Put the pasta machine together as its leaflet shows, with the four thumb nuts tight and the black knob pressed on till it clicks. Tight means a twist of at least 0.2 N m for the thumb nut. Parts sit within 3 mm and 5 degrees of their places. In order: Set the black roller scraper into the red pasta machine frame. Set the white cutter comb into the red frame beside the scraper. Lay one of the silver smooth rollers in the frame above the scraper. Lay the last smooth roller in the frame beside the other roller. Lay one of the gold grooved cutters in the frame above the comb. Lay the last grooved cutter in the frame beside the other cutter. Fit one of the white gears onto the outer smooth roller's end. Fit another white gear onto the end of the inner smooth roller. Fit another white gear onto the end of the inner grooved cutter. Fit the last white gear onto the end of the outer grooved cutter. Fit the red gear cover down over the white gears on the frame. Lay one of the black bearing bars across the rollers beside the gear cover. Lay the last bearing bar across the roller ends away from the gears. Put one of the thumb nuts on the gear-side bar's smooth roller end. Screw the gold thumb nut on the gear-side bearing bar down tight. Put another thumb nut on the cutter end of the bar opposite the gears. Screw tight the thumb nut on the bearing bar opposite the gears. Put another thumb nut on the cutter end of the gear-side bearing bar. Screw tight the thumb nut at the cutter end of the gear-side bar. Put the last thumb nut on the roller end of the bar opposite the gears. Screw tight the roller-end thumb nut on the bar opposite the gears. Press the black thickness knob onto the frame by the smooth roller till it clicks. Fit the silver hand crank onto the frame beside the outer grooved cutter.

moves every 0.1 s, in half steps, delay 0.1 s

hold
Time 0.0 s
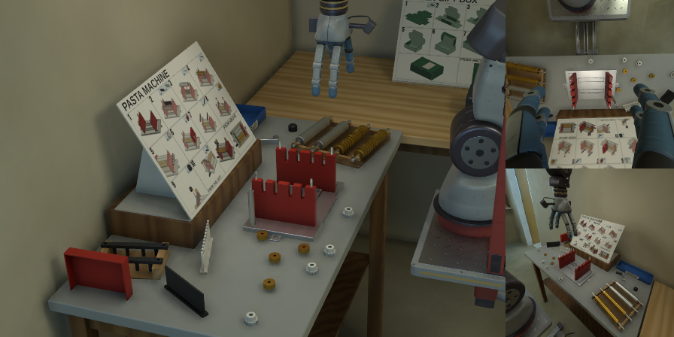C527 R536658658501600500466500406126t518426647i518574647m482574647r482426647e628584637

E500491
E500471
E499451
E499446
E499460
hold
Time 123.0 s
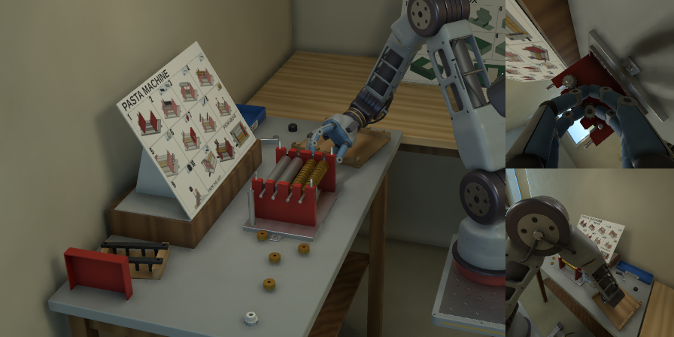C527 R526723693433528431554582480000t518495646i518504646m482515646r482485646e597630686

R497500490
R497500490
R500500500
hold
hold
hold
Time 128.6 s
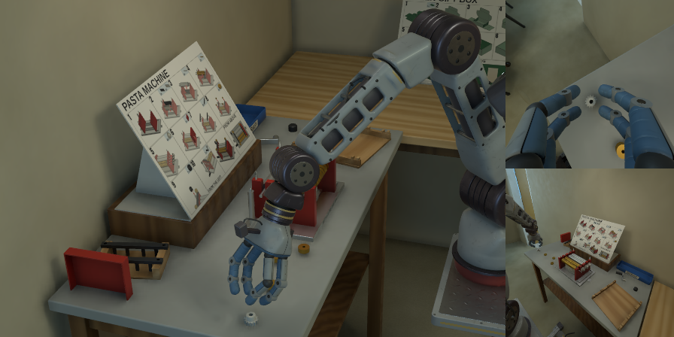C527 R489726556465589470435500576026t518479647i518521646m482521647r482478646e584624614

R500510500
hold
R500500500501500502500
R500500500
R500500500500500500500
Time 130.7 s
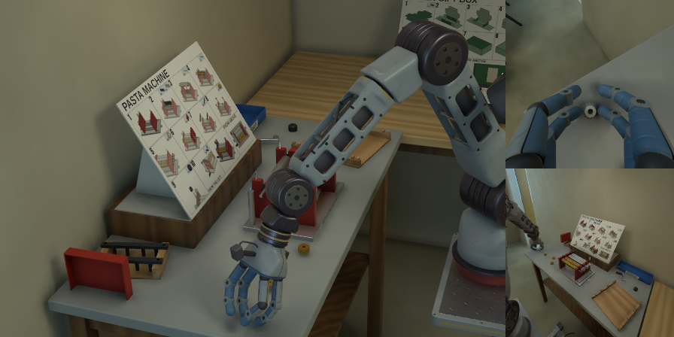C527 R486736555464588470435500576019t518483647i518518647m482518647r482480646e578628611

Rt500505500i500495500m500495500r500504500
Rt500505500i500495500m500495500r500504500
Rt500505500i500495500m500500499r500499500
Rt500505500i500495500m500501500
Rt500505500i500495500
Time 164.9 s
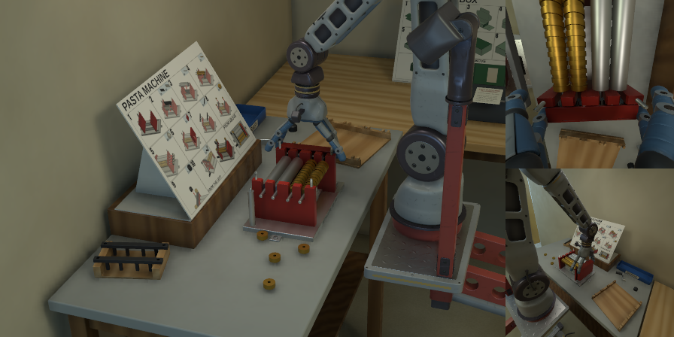C527 R522716685498600495406500535126t519406636i518593637m482578644r482430647e585591652

hold
hold
R500500500499500498500
hold
R500502500499500498500
R500504500
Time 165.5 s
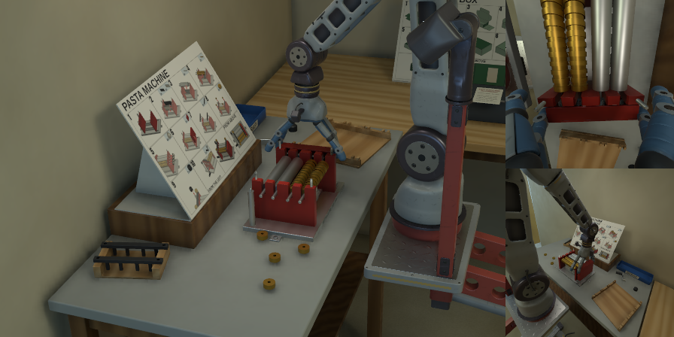C527 R522716685499600494406501535126t519406636i518593637m482579643r482431647e584591653

R498504501
R497504502
R498506501501500502500
R502510499502500503500
R503512498503500505500
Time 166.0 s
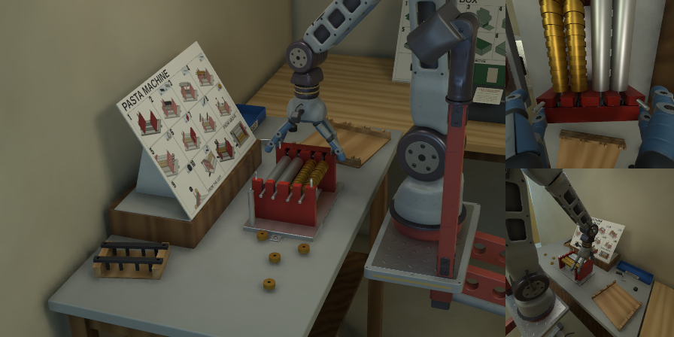C527 R523717685498600495406500535126t519406636i518593637m482578644r482430647e584591653

R502514499
R502510499499498503500
hold
hold
hold
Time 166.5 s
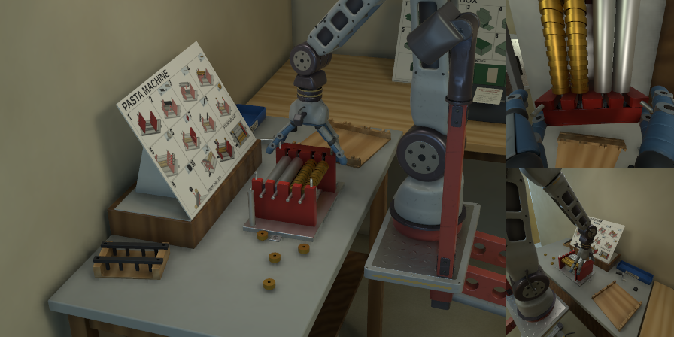C527 R523718685497600496406498535126t519406636i518593637m482580643r482430647e584591652

Rm500508496r500491497
Rm500512493r500487495
Rm500514492r500485493
R500502500m500505497r500489495
Rm500496503r500496498
Rm500493505r500499500
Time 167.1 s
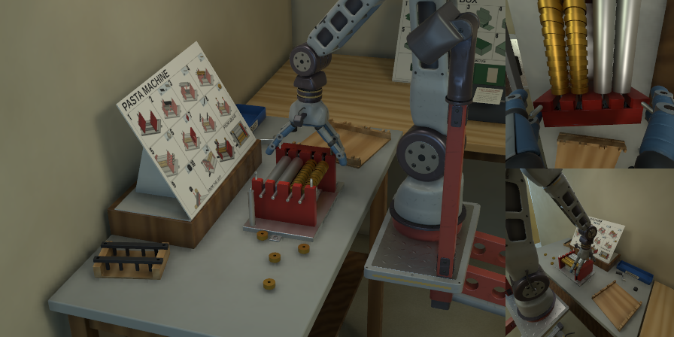C527 R523719685496600496406498534126t519406635i518593637m482592636r482415641e584591653

Rm500494504r500501501
Rr500501501
hold
Rm500499501
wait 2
R500490500
R501478502m500498501
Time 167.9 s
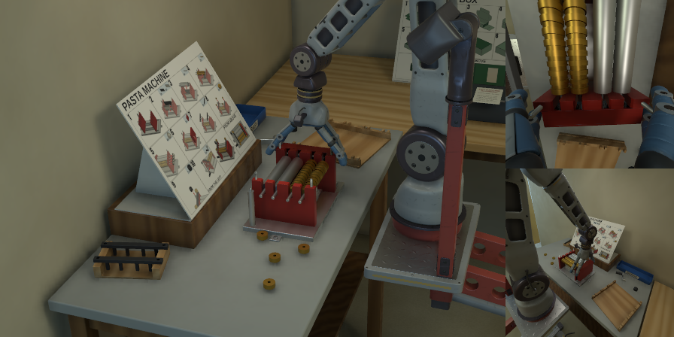C527 R523718685496600495406498534126t519406635i518593637m482585641r482415641e584591652

R502466503m500499501
R502464503
R502468503
R499478503
R501490502
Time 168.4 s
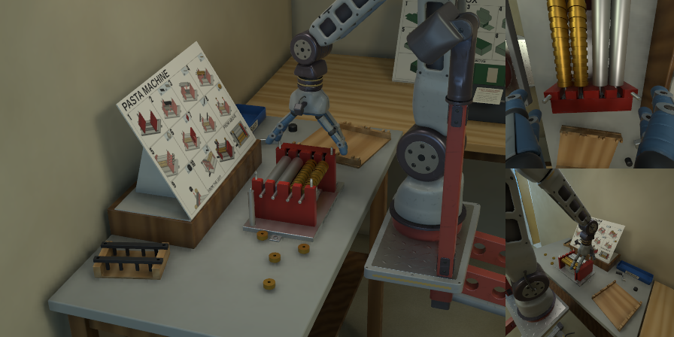C527 R523710685496600495406498534126t519406635i518593637m482584642r482415641e590590649

Rm500500499
R500500500
hold
R501500502t500516509i500480510m500489505r500513505
R505502513496500500500t500525511i500476510m500485505r500516505
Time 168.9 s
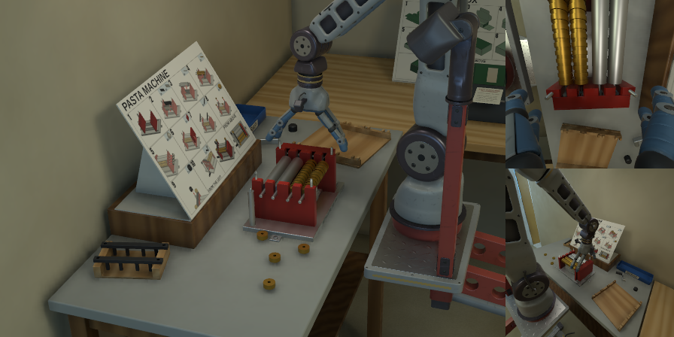C527 R523710686496600495406498534126t519407636i518592637m482583642r482416642e590590649

R510502529489500502500t500524509i500477508m500484504r500517504
R513504548482500505500t500517503i500490502m500487501r500513501
R520508560478500506500t500504501i500495502m500489500r500511500
R521516561473500509500t500493500i500501501m500489500r500511500
R518526556468500509500m500489500r500510500
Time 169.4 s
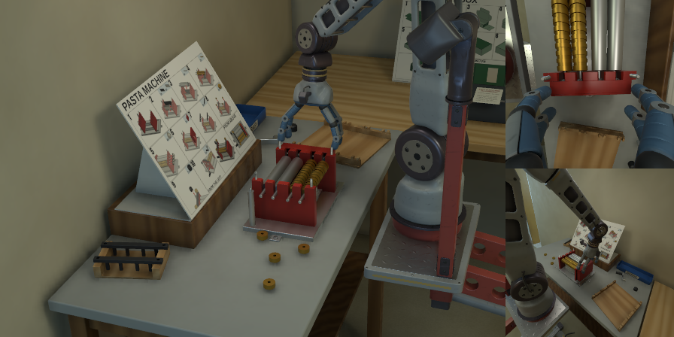C527 R526710694493598484406499534118t519435647i518570646m482562647r482438647e585591654

R513546539467500510500m500489500r500511500
R505560518469500511500t500512503i500481504m500486501r500514501
R501562502474500510500t500504500i500498500m500499500r500501500
R499556494477500508500t500504499i500499499m500500499r500500499
R499542494482500505500t500503498i500501498m500502500r500498500
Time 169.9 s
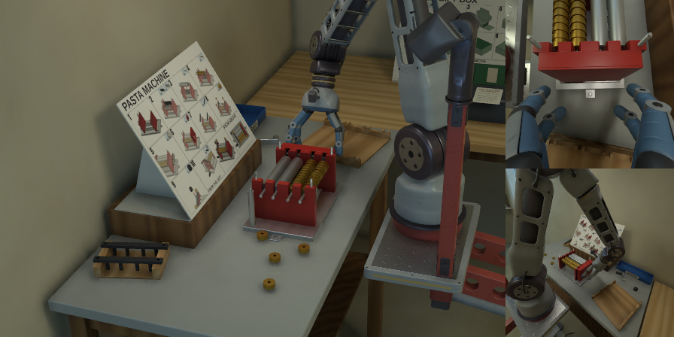C527 R528723701483588455406500534115t519433648i518565648m482547647r482453647e571596679

R498528497489500504500t500508499i500494499
R499514498494500501500t500509499i500491499
Rt500510500i500490500
Ri500490500
Rt500505500i500495500
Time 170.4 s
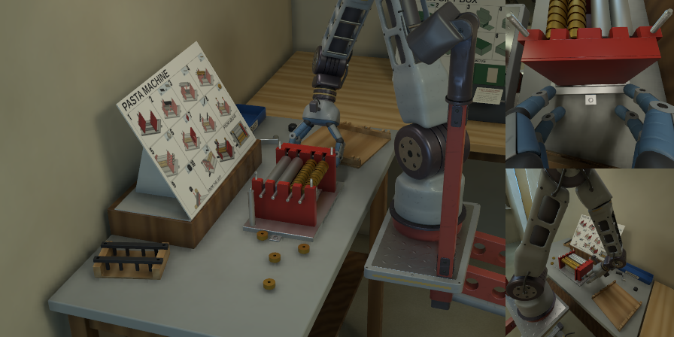C527 R528728700481584449406500534094t518445646i518555647m482548647r482452647e568599685

Rt500504500i500495500
Rt500504500i500496500
Rt500504501i500493501m500494500r500507500
Rt500515499i500477498m500476497r500524497
R498500497t500501500i500499500m500501500r500499500
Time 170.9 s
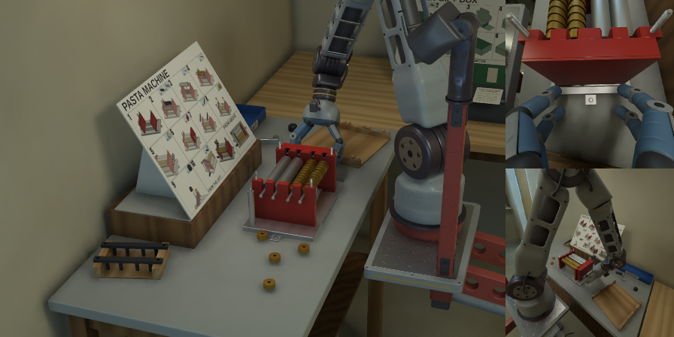C527 R528728700481584449406500535077t518453647i518546647m482544647r482456647e568599685

R498500492i500506500m500508500
R497500490
R497500490
R497500490
R498500492
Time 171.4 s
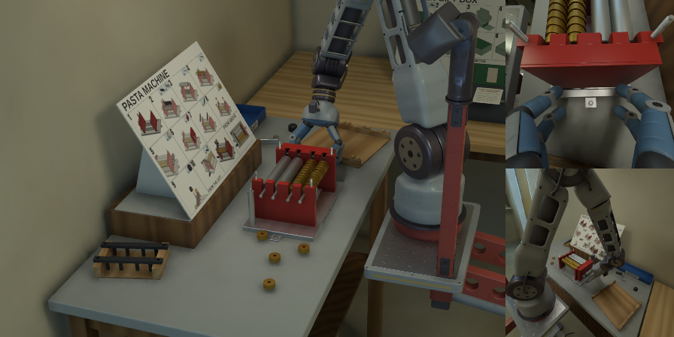C527 R527728698481584449406500535078t518453647i518547647m482547647r482453647e568598683

R497500495
R498500497
R499500494
hold
R500500500
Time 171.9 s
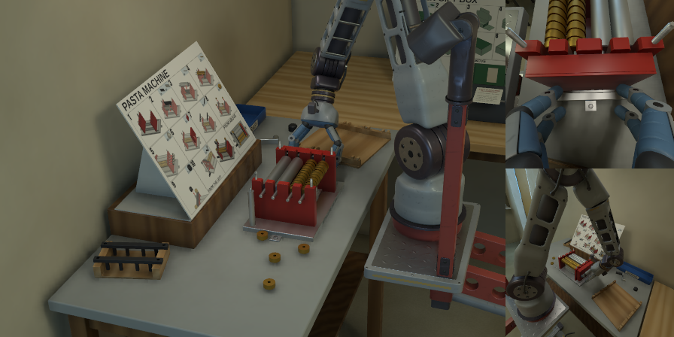C527 R527728697481584449406500535079t518453647i518548647m482547647r482453647e568598683

hold
hold
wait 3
R507496517t500502500i500499500m500499500r500501500
R514484533501498502500t500505500i500496500m500495500r500504500
R513456531504490502500t500509500i500492500m500492500r500507500
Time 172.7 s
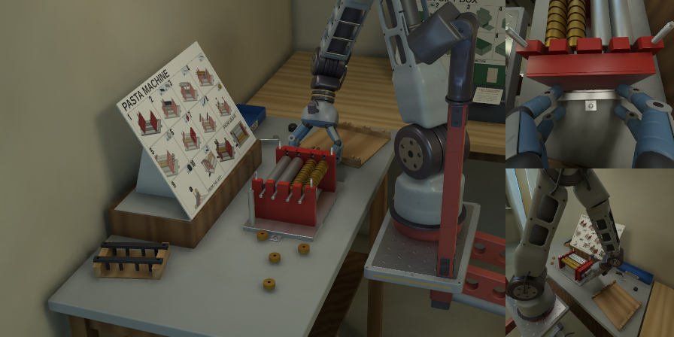C527 R528727699481584449406500535077t518454647i518547647m482547647r482453647e569598684

R506426519506482503500t500510500i500490500m500490500r500510500
R501404509508476502500t500511500i500489500m500489500r500511500
R498394501509472504500t500511500i500489500m500488500r500512500
R489396488510468506500t500511500i500488500m500488500r500512500
R478406473510466506500t500511500i500488500m500488500r500512500
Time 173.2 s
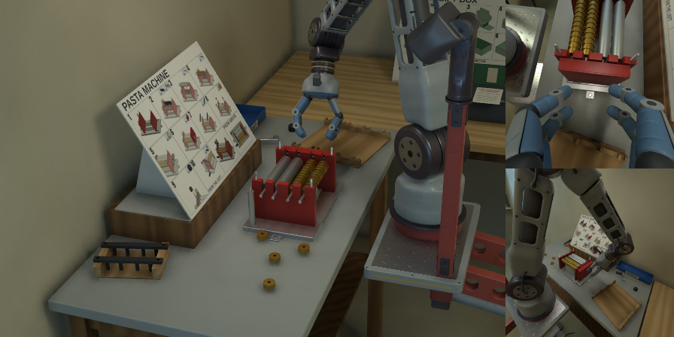C527 R529706703488587452401495516046t518470647i518532647m482531647r482468647e577593668

R462428457510464506500t500505500i500488500m500489500r500511500
R448450442510464506500t500505500i500495500m500495500r500506500
R436476428510466506500t500502500r500502500
R428494419510468506500t500508498i500491497m500491497r500510497
R426506416510470506500t500501500i500498500m500498500r500502500
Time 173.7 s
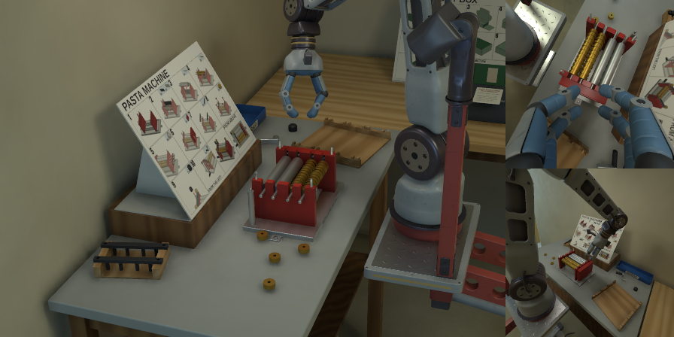C527 R517692689498591459402491484025t518480647i518521647m482520647r482479647e580591658

R426510416508470507500t500504499i500493498m500493498r500507498
R426512416507472505500t500498501i500502501m500502501r500497501
R426514416507472505500
R426516416508472507500
R427514417508472507500
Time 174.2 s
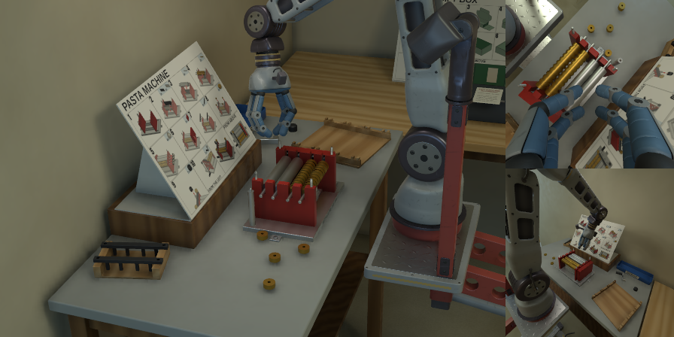C527 R498695667505594468410490458020t518482647i518518646m482517646r482482647e572592656

R427514417508472507500
R426514416508472507500
R426514416508472507500
R426514416508472507500
R427514417507472505500m500501500
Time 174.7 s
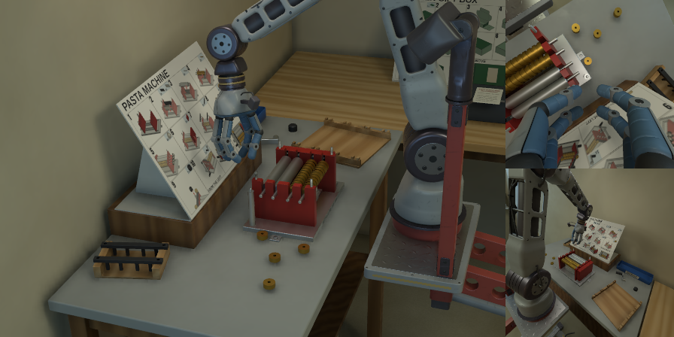C527 R481698648507597477423490437021t518481647i518518647m482518646r482481647e561594653

R429514416509472504500
R429514416510472506500
R428512415508472507500
R429514416508472507500
R429514416508472507500
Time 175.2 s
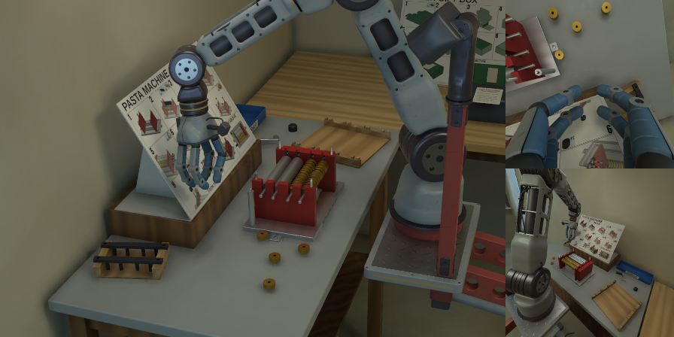C527 R462702626508599487442494419021t518481647i518518647m482519646r482481647e543601644

R427514417508472507500
R425516418509472504500
R424522424510470506500
R422530432510468506500
R420544453510468506500
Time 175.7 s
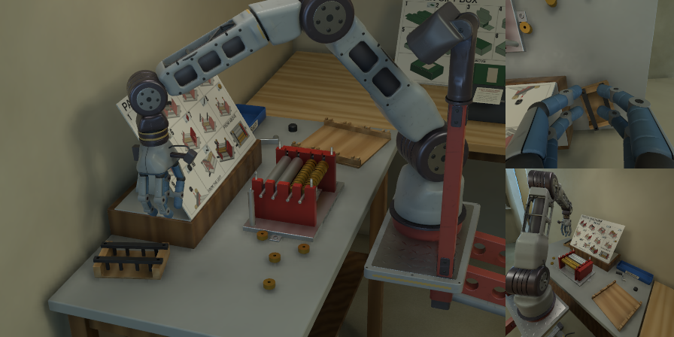C527 R443706606506600498465500406021t518481647i518518647m482519646r482481647e526613631

R422560476510470506500
R438566496508476507500
R458564508505484504500
R478552510502492503500
R490538506501496502500
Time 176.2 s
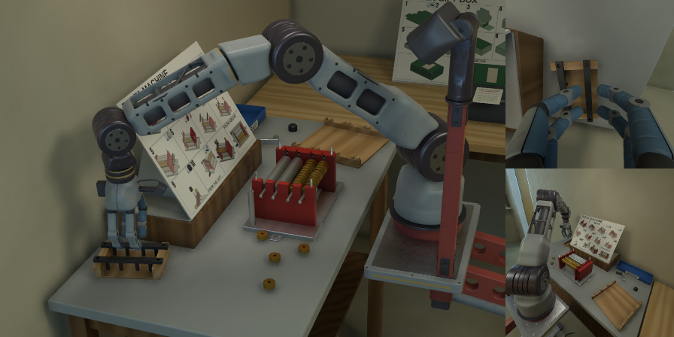C527 R426720600501600506488507401021t518481647i518518647m482519646r482481647e511630624

R498518501
hold
R500500500
hold
R500502500
R497508502
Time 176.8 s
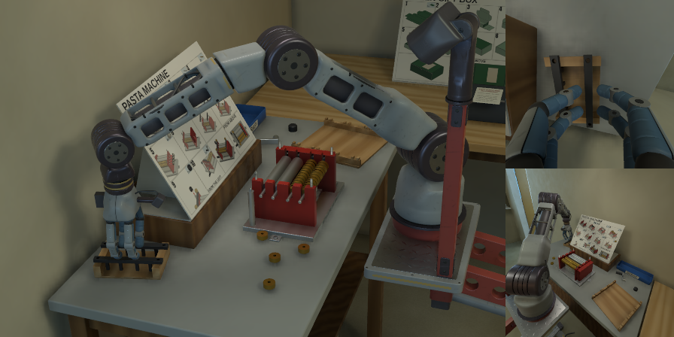C527 R424725601501600507490507401021t518481647i518518647m482519646r482481647e509632624

R492518502
R491528505
R493534504
R496528505
R498520501
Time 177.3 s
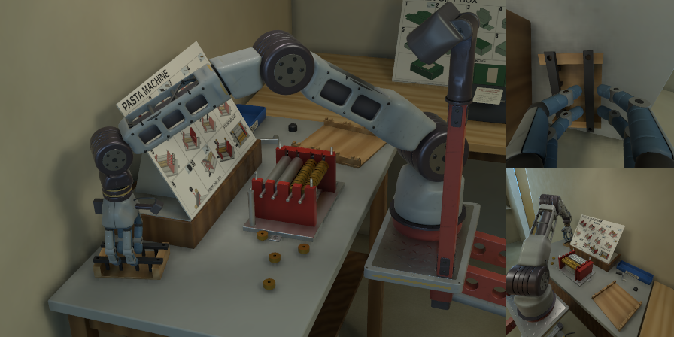C527 R423731601501600507490507401021t518481647i518518647m482519646r482481647e507635623

R500510500
hold
hold
Rt500502500i500498500m500499500r500502500
Rt500505500i500495500m500495500r500505500
Rt500505500r500505500
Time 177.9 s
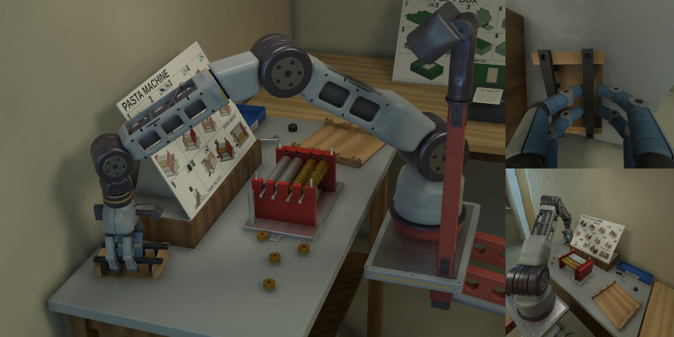C527 R423733602501600507490507401017t518483647i518517647m482517646r482483647e506636623

Rt500505500i500495500m500495500r500505500
Rt500505500i500495500m500495500r500505500
Rt500501500i500500499m500498500r500501500
Rt500505497i500492496m500493497r500508496
Rt500511495i500484493m500486493r500515493
R500498500t500514493i500479490m500480490r500520490
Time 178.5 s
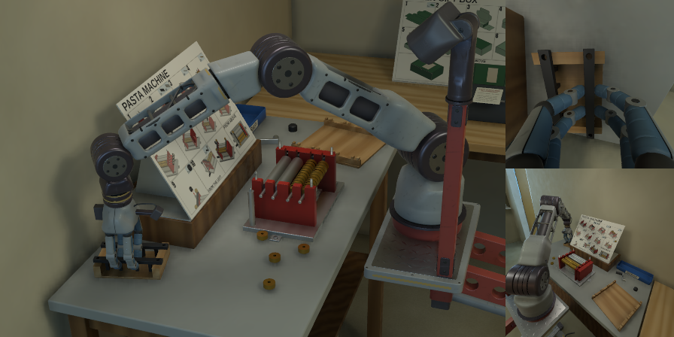C527 R423733602501600507490507401010t518488646i518514646m482513647r482487647e506636623

R500480500i500480491m500481491
R504460502
R520442507
R539438512500502500500r500519492
R567448520500504500500
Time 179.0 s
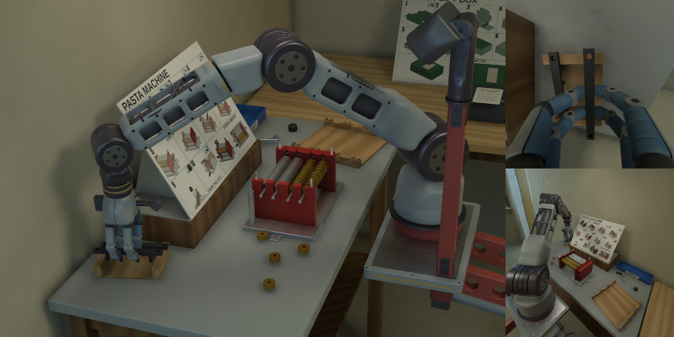C527 R425725603500600507490507401008t518488646i518513646m482512646r482488646e512629625

R589466527500506500500
R603474531500506500500
R606474532499506498500
R603476531501504497500
R603476531501506497500
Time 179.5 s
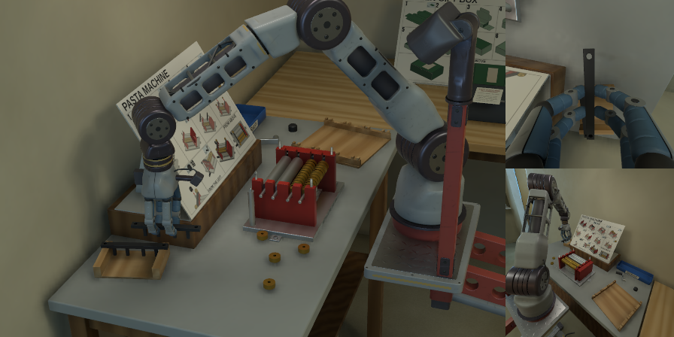C527 R447717609500600506485506401008t518488646i518513646m482512646r482488646e528612630

R603476531500506500500
R602474534500506500500
R599472540501506497500
R594470547501506497500
R585468560499506498500
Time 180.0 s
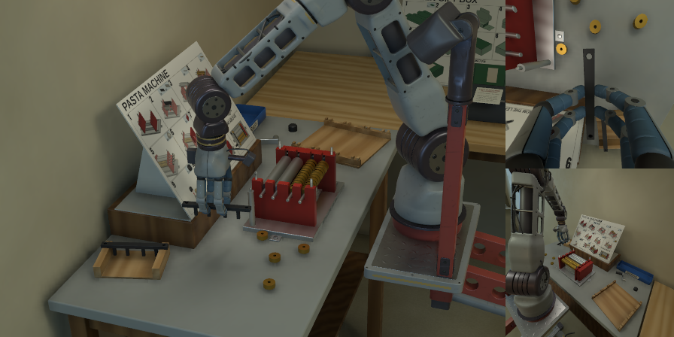C527 R476709619501600507480507402008t518488646i518513646m482512646r482488646e555597639

R577466569500506500500
R562464580502506499500
R551462588501506497500
R537462596501506497500
R532464599502506499500
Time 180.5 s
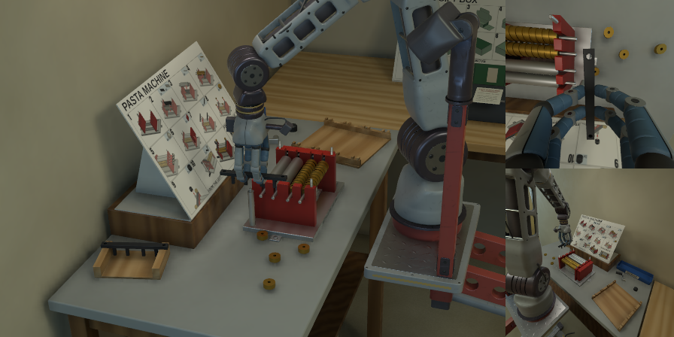C527 R493700639501600506474506403008t518488646i518513646m482512646r482488646e576591648

R534468600502506499500
R541474599502506499500
R550486596502506499500
R559498591502506499500
R570512582502506499500
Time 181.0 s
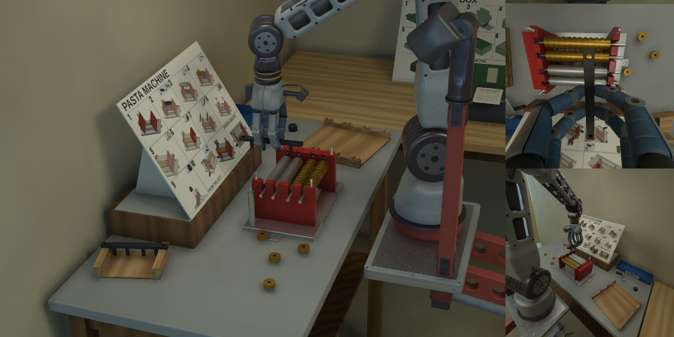C527 R502694662501600506470506405008t518488646i518513646m482512646r482488646e586590650

R573524571502506499500
R564538555
R546546540502502499500
R526546522
R509536508
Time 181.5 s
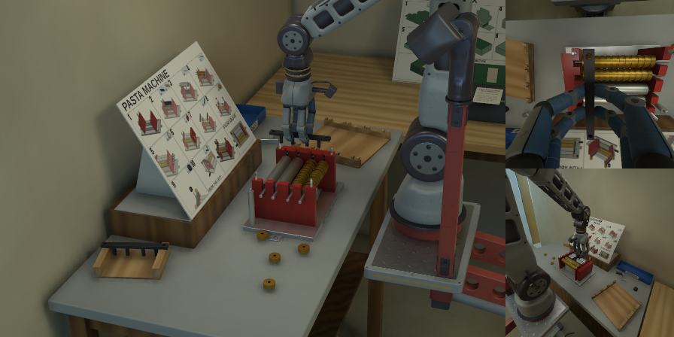C527 R520702679502600505466506406008t518488646i518513646m482512646r482488646e594590648

R501520502
hold
hold
hold
R502500503
R503500510
